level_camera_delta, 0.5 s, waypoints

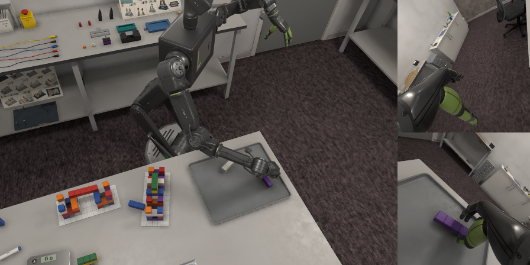R 413 1425 795, -1 100 0, 87 0 50, 37, tips 15 20 124, 24 72 126, 6 73 125, -10 40 66, -21 39 60. L 474 1103 1420, 0 100 0, -91 0 42, 96, tips 15 12 123, 21 -106 124, 4 -106 125, -13 -107 122, -28 -104 102. Base. Camera 1469, 5 81 59, 100 -6 0

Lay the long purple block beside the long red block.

R500516500500500500497t500503500i500497500m500497500r500500500l500500500 L500500500500500500500 B500500500
